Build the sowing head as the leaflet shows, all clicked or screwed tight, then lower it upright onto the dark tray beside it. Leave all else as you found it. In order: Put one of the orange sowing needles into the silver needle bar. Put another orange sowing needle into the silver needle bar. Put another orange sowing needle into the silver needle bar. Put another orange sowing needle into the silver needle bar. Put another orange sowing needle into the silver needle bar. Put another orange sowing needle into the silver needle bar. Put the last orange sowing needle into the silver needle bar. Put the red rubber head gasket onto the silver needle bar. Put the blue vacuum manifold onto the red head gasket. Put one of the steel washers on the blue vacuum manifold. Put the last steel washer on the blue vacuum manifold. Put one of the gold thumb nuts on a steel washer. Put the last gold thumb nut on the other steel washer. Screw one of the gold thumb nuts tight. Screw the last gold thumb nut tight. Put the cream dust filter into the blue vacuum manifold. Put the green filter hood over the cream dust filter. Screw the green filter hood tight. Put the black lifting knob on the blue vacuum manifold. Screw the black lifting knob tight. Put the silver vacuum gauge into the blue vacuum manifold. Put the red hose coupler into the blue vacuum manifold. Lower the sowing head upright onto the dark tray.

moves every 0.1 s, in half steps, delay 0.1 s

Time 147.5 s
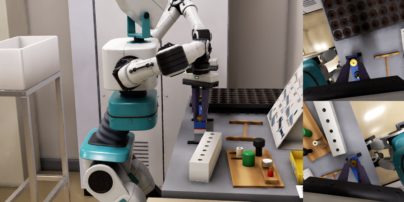C515 R543629671500600500423500564025e515561601 L552629747500600500597500474027e534530812

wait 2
R500504500500546500500e497492501 L499502502500548500500
R500504500500594500500 L499504502500594500500
R500504500500610500500e495486502 L499504502500610500500
R500504500500612500500 L499504502500612500500
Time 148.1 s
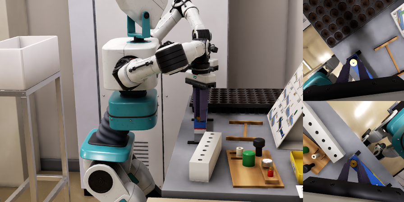C515 R543629671500600500468500595025e514559602 L552629747500600500568500427027e538535815

R500504500500612500500 L500506500500612500500
R500504500500612500500e494486504 L500506500500612500500e517530511
R500504500500612500500 L500506500500612500500
R500504500500612500500e495484506 L500506500500612500500
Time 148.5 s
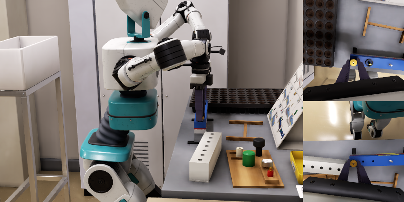C515 R543629671500600500550500587025e513556602 L552629747500600500491500400027e541542818

R500504500500612500500 L500506500500612500500
R500504500500612500500 L500506500500612500500
R500504500500612500500e496482507 L500506500502612501500e513526504
R500504500500612500500 L498506499502612501500
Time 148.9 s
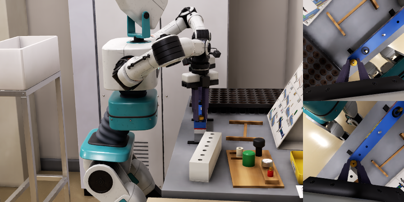C515 R543629671500600500598500520025e512552603 L552629747500600500419500441027e545548820

R500504500500612500500e496480509 L498506499500612500500
R500504500500612500500 L498506499499612502500
R500504500500612500500e495480511 L498506499501612503500e510524503
R500504500500612500500 L498506499502612501500
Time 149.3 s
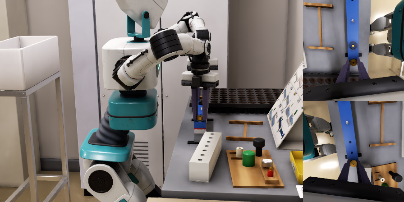C515 R543629671500600500580500440025e510548605 L552629747500600500402500521027e547554821

R500504500500612500500 L498506499499612502500
R500504500500614500500 L498506499499612502500e509524504
R500504500500614500500e500492504 L498504499501612503500
R500504500500612500500 L498504499502612501500
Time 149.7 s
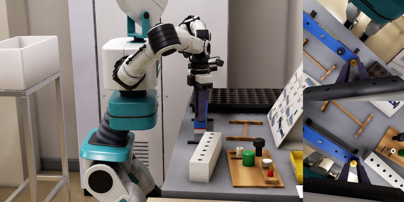C515 R543629671500600500508500400025e509545606 L552629747500600500451500587027e549558822

R500502500500612500500e503502504 L497504501502612501500
R500502500500612500500 L497504501501612503500
R500502500500612500500e504502500 L497502501501612503500e505520498
R500502500500612500500 L497502501502612501500
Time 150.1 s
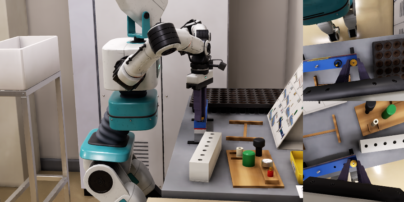C515 R543629671500600500431500428025e509545606 L552629747500600500532500595027e550563822

R500502500500612500500 L497502501502612501500
R500500500500604500511 L497502501502606501510e505516498
R500500500500566500500 L497502501502566501500
hold
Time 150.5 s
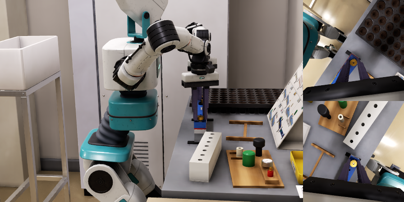C515 R543629671500600500401500489029e508543607 L552629747500600500586500552028e551567822

L499502502502504501500
R500500500500492500500 L500500500500494500500
R500502500500454500500 L501500498500454500500
R500502500500412500500 L501500498500410500500
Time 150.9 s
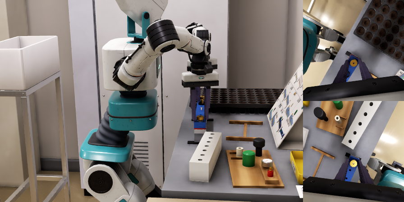C515 R543629671500600500403500476036e509544607 L552630747500600500578500562037e551566822

R500500500500392500500e509520491 L501500498500392500500e493478501
R500500500500388500500 L500500500500390500500
R500500500500388500500 L499500502500390500500
R501500498500390500500e506518492 L500500500500388500500e493478501
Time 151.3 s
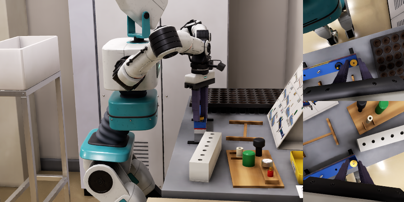C515 R543629671500600500453500412036e511549605 L552630747500600500507500600037e550562822

R500500500500390500500 L500500500500388500500
R500500500500390500500 L500500500500390500500
R500500500500390500500e504516496 L500500500500390500500e492478498
R500500500500390500500 L500500500500390500500
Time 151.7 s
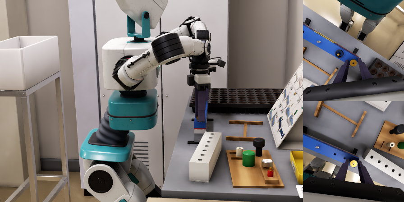C515 R543629671500600499534499406036e512552603 L552630747500600501430499571037e548557821

R500500500500388500500 L500498500500390500500
R500502500499388502500e506514496 L500500500500390500500e490474497
R500502500499390502500 L500500500500388500500
R500500500502390501500 L500500500501388498500
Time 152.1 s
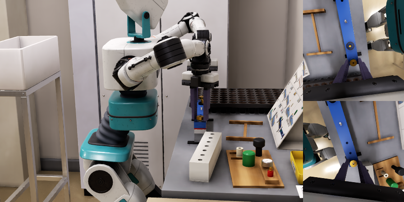C515 R543629671500600499593500463036e514556603 L552630747499600500400499494037e546552821

R500500500502390501500e502512496 L500500500501390498500e489474495
R500500500500390500500 L500500500500390500500
R500500500500388500500 L500500500498390499500
R500500500500388500500e504512497 L500500500500390500500e486470493
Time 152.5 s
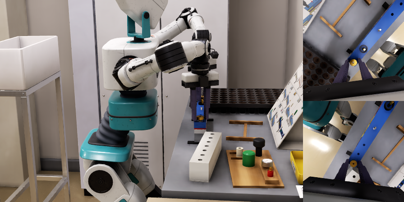C515 R543629671500600500589500546036e514559602 L552630747500600500438500422037e544547820

R500500500500390500500 L500500500500390500500
R500500500500390500500 L500500500501388498500
R500500500500390500500e504512500 L500500500500388500500e481468488
R500500500500390500500 L501500498500390500500
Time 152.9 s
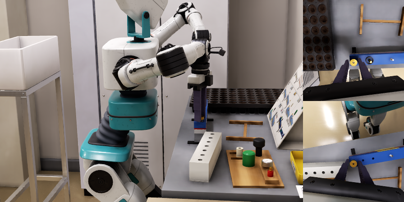C515 R543629671500600500525500597036e515562601 L552630747500600500518500402037e540540817

R500500500500388500500e503508499 L500498500500390500500
R500500500500388500500 L500498500500390500500
R500500500500390500500 L500500500500390500500
R500500500500398500464e504510500 L500500500500398500463
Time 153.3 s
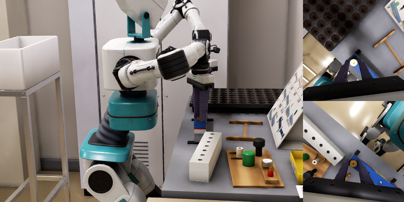C515 R543629671500600500444500583036e516565601 L552630747500600500585500448037e536533814

R500500500500436500500 L500500500500436500500
hold
hold
L499500502502500501500
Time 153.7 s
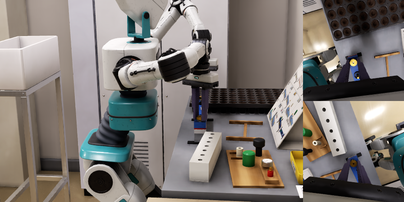C515 R543629671500600500423500564025e516565601 L552629747500600500597500474027e534531813

R500502500500500500500
hold
hold
R500502500500546500500 L499500502500548500500
R500502500500594500500e496488503 L499502502500594500500
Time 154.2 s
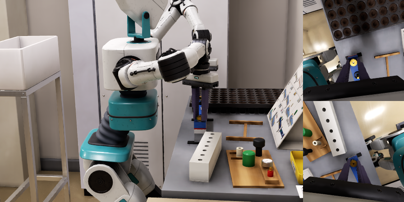C515 R543629671500600500426500567025e516565601 L552629747500600500595500470027e535532813

R500502500500610500500 L499502502500610500500e521530517
R500502500500612500500 L500502500500612500500
R500502500499612502500 L500502500500612500500
R500502500499612502500e498488504 L500502500500612500500
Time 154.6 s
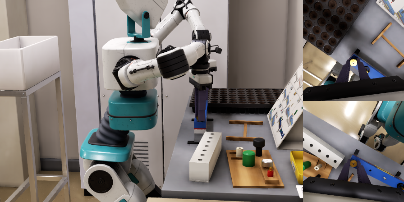C515 R543629671500600500500500600025e515563601 L552629747500600500542500409027e540539817

R500502500500610500500 L500502500500612500500
R500502500500610500500 L500502500500612500500e514528507
R500502500500612500500 L500502500502610501500
R500502500500612500500e496482507 L500502500502610501500
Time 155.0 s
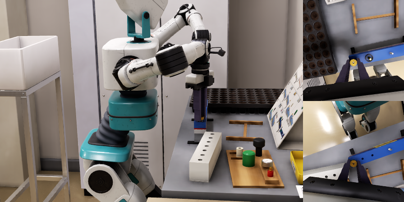C515 R543629671500600500575500566025e514560601 L552630747500600500460500409027e543546819

R500502500500610500500 L500502500500612500500
R500502500500610500500 L500502500500612500500
R500502500500610500500e497484505 L500502500500610500500e510522503
R500502500500610500500 L500502500500610500500
